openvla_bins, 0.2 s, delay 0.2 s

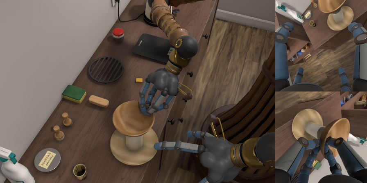R 37 71 1169, -49 81 33, -87 -41 -27, 2, tips 0 -12 178, 14 1 178, 3 10 178, -13 -1 177. L 140 222 916, -64 30 71, 30 -75 59, 195, tips 0 110 179, 110 0 179, 0 -110 179, -110 0 179. Camera 1981, 0 -61 -79

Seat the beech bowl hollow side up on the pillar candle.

128 128 128 128 128 128 0 128 128 128 128 128 128 128 128 128 128 128 128 128 128 128 128 128 128 255 128 128 128 128 128 128 128 128 128 128 128 128
